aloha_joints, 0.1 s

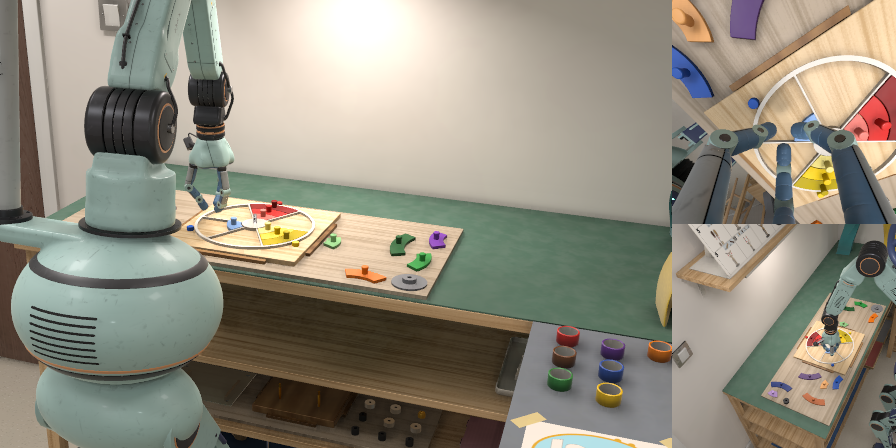R joints -9 28 123 -4 21 73, 378 63 79, 0 0 -100, 49 -87 0, 20, tips 0 -18 146, 15 9 146, -16 9 147. Torso joints 266. Base. Camera -1238 -747 734, 89 29 -36, 32 -95 2
[-0.155, 0.488, 2.143, -0.071, 0.366, 1.278, 0.14, 0.000, -0.018, 0.146, 0.015, 0.009, 0.146, -0.016, 0.009, 0.147, 0.266, 0.000, 0.000, 0.000]

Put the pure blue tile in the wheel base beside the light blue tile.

[-0.274, 0.471, 2.203, -0.133, 0.328, 1.491, 0.14, 0.000, -0.019, 0.147, 0.015, 0.008, 0.146, -0.016, 0.009, 0.147, 0.266, 0.000, 0.000, 0.000]
